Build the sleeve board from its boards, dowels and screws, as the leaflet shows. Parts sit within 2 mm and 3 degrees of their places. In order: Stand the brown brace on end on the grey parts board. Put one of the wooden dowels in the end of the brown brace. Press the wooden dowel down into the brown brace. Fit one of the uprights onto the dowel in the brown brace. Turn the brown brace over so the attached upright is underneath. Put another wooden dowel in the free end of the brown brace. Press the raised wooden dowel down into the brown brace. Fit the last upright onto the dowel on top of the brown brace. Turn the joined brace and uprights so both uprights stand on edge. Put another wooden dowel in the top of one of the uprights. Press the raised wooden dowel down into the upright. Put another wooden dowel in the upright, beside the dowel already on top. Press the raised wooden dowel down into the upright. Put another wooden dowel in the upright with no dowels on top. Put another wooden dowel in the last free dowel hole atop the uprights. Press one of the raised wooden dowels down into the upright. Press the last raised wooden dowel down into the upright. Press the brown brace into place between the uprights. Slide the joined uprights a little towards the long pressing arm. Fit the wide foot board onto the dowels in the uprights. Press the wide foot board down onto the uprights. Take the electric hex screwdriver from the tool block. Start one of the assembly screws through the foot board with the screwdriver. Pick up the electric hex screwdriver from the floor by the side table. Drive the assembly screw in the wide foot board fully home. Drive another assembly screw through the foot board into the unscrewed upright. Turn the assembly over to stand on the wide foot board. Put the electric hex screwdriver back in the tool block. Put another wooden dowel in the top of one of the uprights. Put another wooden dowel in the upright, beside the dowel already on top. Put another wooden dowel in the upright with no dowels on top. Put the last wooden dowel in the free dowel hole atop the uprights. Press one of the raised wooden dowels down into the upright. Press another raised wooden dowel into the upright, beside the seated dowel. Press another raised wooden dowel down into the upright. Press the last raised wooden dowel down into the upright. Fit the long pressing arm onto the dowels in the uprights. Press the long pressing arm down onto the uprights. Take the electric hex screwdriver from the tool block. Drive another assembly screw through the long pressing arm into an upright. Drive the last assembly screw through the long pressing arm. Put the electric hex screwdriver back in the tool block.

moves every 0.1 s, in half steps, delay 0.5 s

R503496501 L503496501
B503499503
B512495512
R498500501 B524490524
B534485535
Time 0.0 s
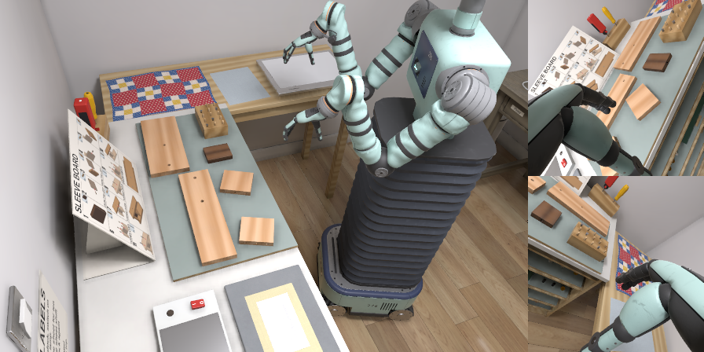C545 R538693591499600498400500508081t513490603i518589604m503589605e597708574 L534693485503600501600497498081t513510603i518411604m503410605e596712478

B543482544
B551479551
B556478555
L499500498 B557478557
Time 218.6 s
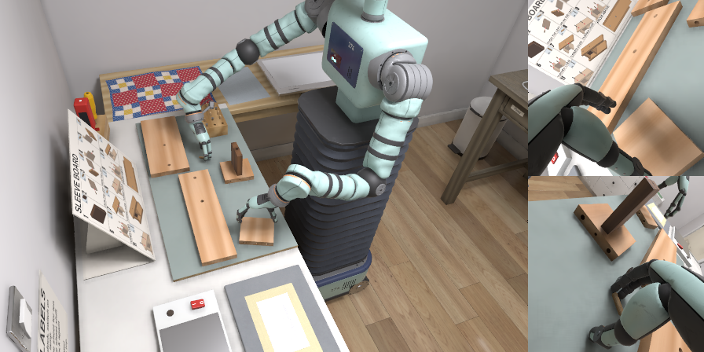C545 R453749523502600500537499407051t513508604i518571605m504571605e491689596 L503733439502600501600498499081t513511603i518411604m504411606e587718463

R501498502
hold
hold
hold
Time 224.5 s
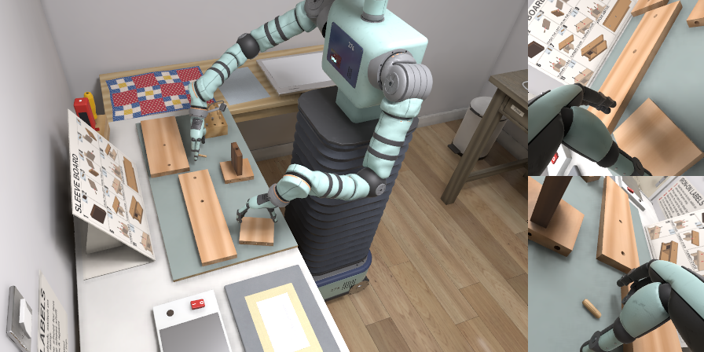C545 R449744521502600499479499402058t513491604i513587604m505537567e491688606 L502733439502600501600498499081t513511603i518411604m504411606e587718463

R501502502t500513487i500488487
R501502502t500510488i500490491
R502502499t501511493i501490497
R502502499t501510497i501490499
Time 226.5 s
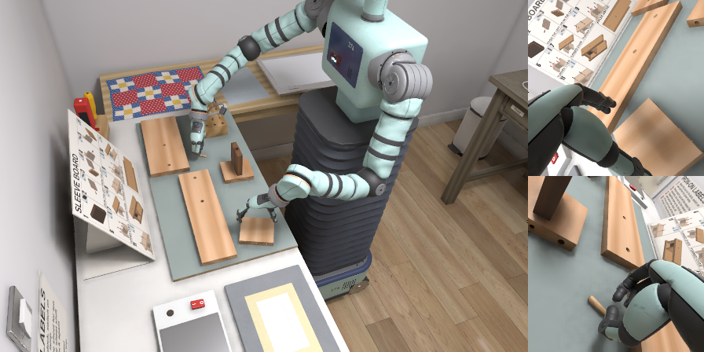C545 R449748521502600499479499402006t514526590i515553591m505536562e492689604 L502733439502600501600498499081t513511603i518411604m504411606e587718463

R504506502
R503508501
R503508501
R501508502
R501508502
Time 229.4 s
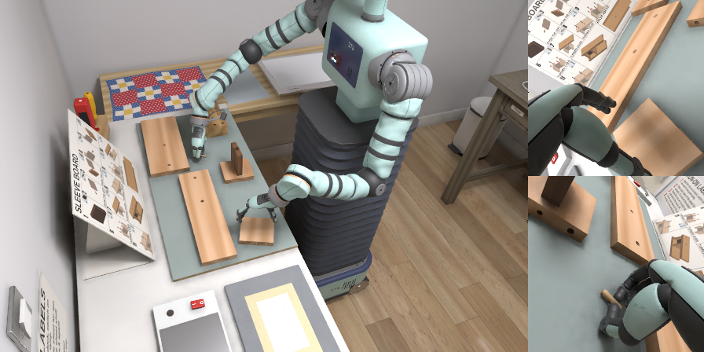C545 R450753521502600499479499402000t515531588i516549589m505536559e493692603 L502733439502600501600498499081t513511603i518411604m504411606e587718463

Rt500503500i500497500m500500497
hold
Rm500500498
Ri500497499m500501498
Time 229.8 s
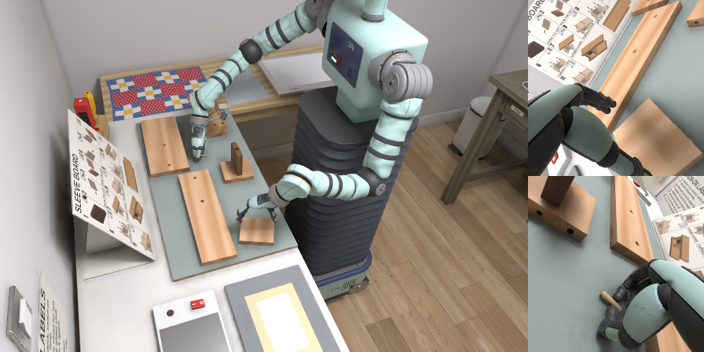C545 R450753521502600499479499402001t515529589i516548590m505536559e493692603 L503733439502600501600498499081t513511603i518411604m504411606e587718463

Rt500502499
hold
hold
R502500503
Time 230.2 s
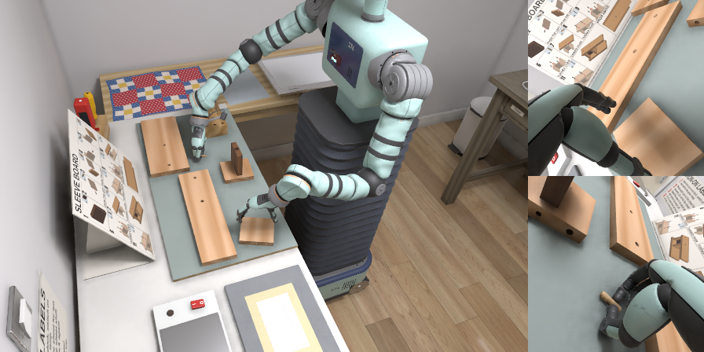C545 R450753521502600499479499402000t515530590i516547591m506536556e493692603 L503733439502600501600498499081t513511603i518411604m504411606e587718463

hold
hold
hold
hold
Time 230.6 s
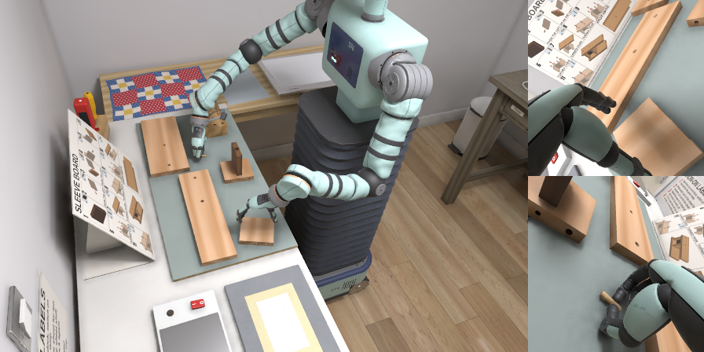C545 R450753521502600499479499402000t515531589i516547590m506537555e493692603 L503733439502600501600498499081t513511603i518411604m504411606e587718463

hold
hold
R501494502
R501488502
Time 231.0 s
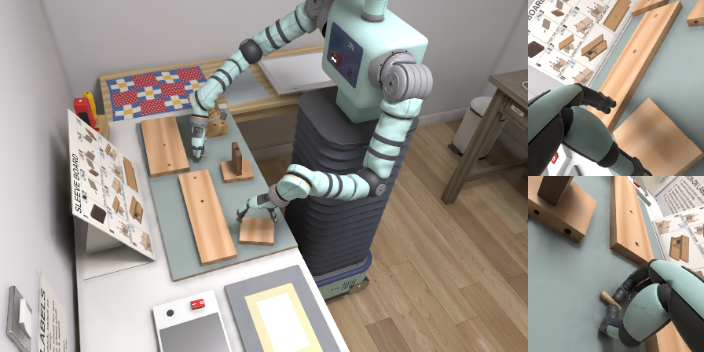C545 R450753521502600499479499402000t515531589i516547590m506537555e493692603 L503733439502600501600498499081t513511603i518411604m504411606e587718463

R501484502
R503480501
R503476501i500498500m500500501
R503476501
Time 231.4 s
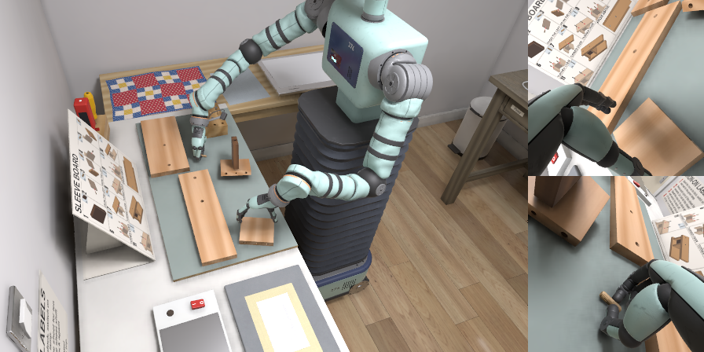C545 R450753521502600499479499402000t515530589i516547591m506537554e493692603 L503733439502600501600498499081t513511603i518411604m504411606e587718463

R503480501500500504500
R507484500501500509500t501502500i501497499
R511480498504500514500
R514472496505500520500
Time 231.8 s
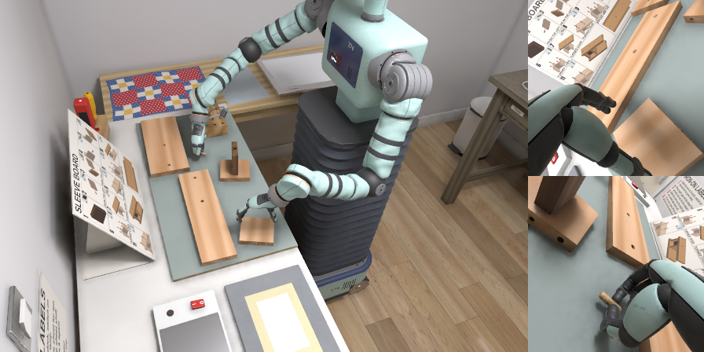C545 R450749521502600499479499402000t514530590i516547591m506537555e492690604 L502733439502600501600498499081t513511603i518411604m504411606e587718463

R516466495505500527500
R519462493505500532500
R519462493506500534500
R521462492508500533500
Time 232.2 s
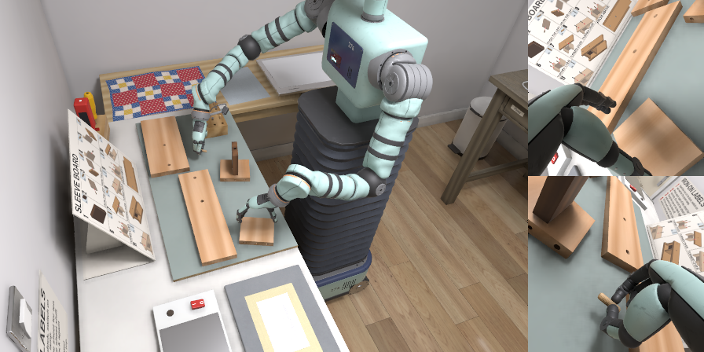C545 R451745521495600500479499402000t515530590i516546592m506537555e492689607 L502733439502600501600498499081t513511603i518411604m504411606e587718463

R524466490507500531500t500503499m500500501
R527470487505500532500
R532472484506500534500
R537472483508502533500i500497498
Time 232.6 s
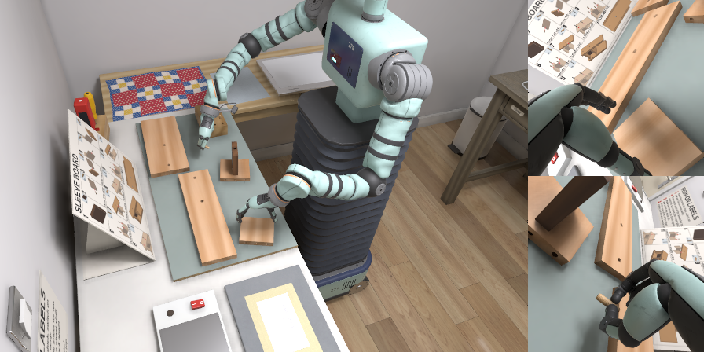C545 R453737520472596504479498402000t515530590i516546592m506537555e493690610 L503733439502600501600498499081t513511603i518411604m504411606e587718463

R537472483508502533500
R534474482506500534500
R534474482506500534500
R534474482506500534500
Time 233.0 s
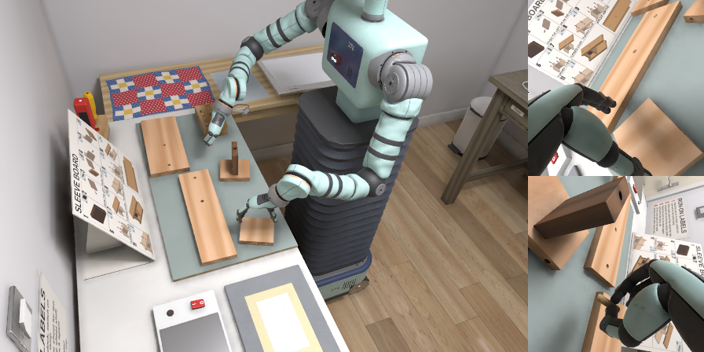C545 R458730517449586508479497402000t515531590i516546592m506537556e496694608 L502733439502600501600498499081t513511603i518411604m504411606e587718463

R534476482506500534500
R533476481508500533500
R531476482508500533500
R531478482506500534500
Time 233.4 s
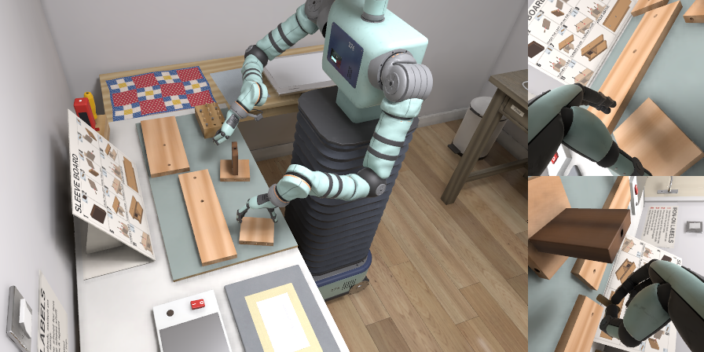C545 R466723513429570512480496402000t515531590i516546591m506537556e500699603 L503733439502600501600498499081t513511603i518411604m504411606e587718463

R533484481505500532500e511508468
R534492482505500532500
R532504484506502529500
R528512484505502525500
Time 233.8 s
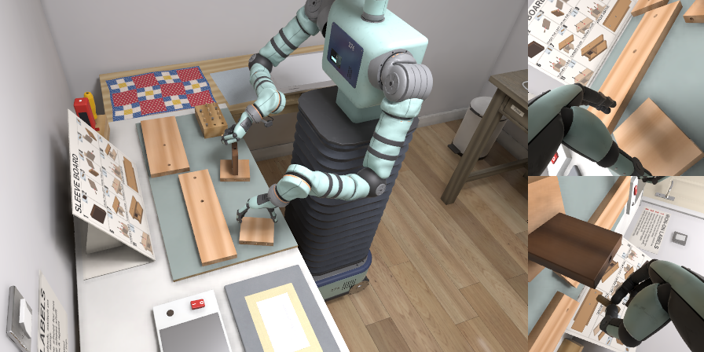C545 R472717509414549515481496402000t515531590i516546591m506537556e504703596 L503733439502600501600498499081t513511603i518411604m504411606e587718463

R519510489504500519500
R513506495502498511500
hold
hold
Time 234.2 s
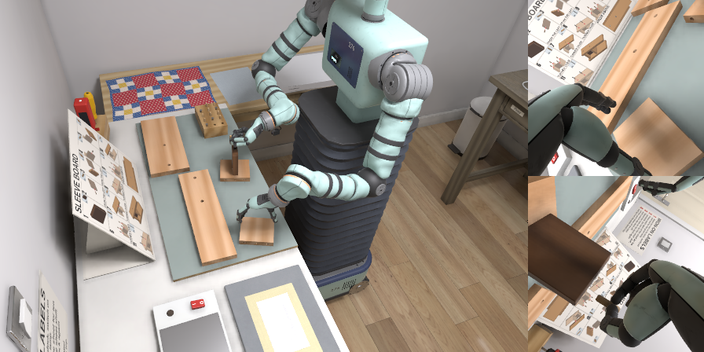C545 R480715504405526517481496402000t515531590i516546591m506537556e507706589 L503733439502600501600498499081t513511603i518411604m504411606e587718463

R501498502500500500500
hold
R501496502499500498500
R499496503498500489500
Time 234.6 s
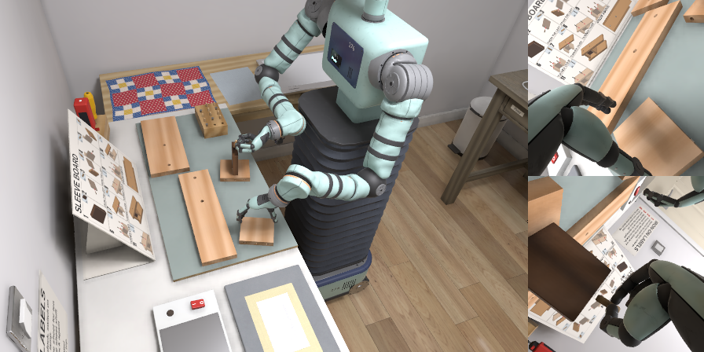C545 R483716502403517517482495402000t515531590i516545591m506537556e509707587 L503733439502600501600498499081t513511603i518411604m504411606e587718463

R498498504498500480500
R498498504496500477500e496498505
R498496504496500477500
R498496504496500481500
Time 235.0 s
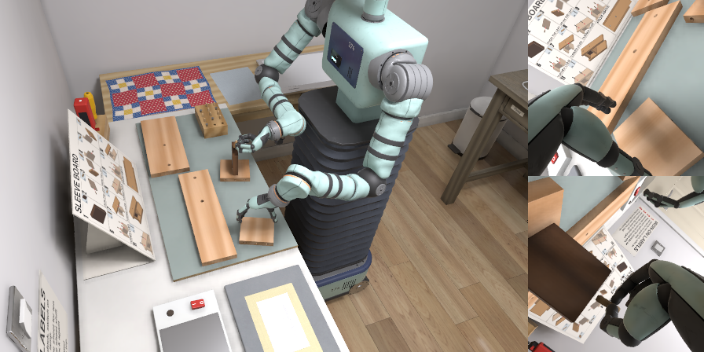C545 R483716502403517517482495402000t515531590i516545591m506537556e509707587 L503733439502600501600498499081t513511603i518411604m504411606e587718463

R499496503497500488500i500499500
R499498503499500494500
R501498502499500503500t499503501i500498502m500499506
hold
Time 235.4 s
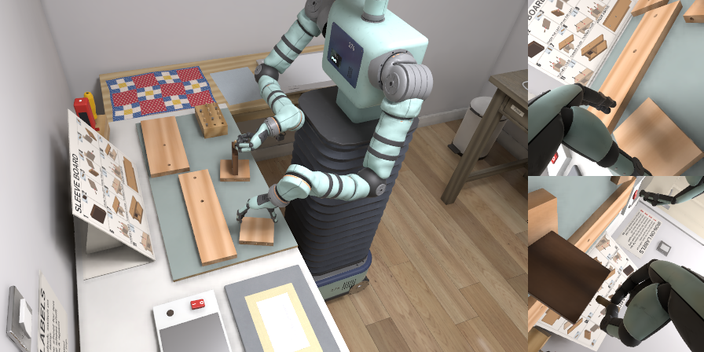C545 R482717502408535517481496402000t515532590i516544590m506537556e509707588 L503733439502600501600498499081t513511603i518411604m504411606e587718463

R504496502t500504501
Rt500502499i500498499
Rt501504497i501496497m500500498
Rt501503497
